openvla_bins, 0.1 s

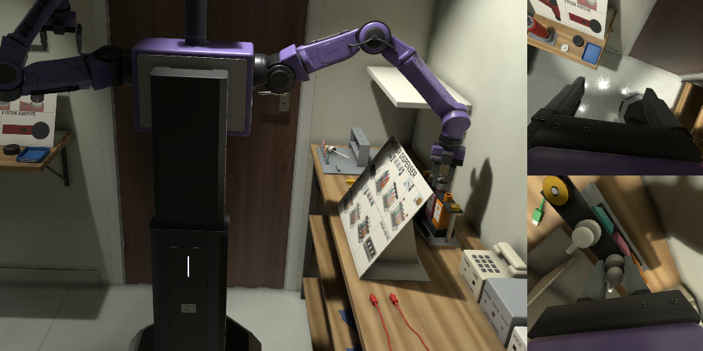R 547 23 1661, -5 91 41, 93 19 -31, 31. L -651 -418 1749, -20 64 74, 97 2 24, 94. Base. Camera 828, 5 -91 -41

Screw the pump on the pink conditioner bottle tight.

128 128 128 126 163 143 0 128 128 128 128 128 128 255 128 128 128
